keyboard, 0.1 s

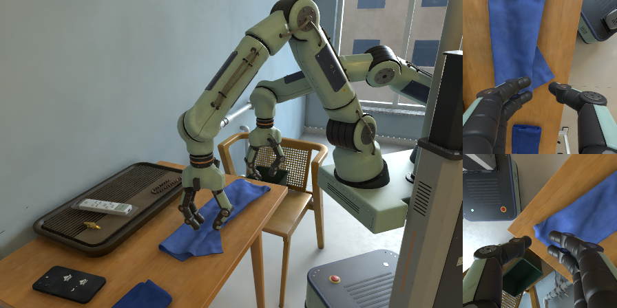R 99 558 1086, 0 100 1, -98 0 -22, 31, tips 0 -27 177, 15 26 178, -15 26 178. L -86 540 766, 0 100 0, 94 0 -35, 31, tips 0 28 176, 15 -26 178, -15 -26 178. Camera 1384, -1 41 91, 100 4 0

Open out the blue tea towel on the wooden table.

L> d1 f2 w1 q6
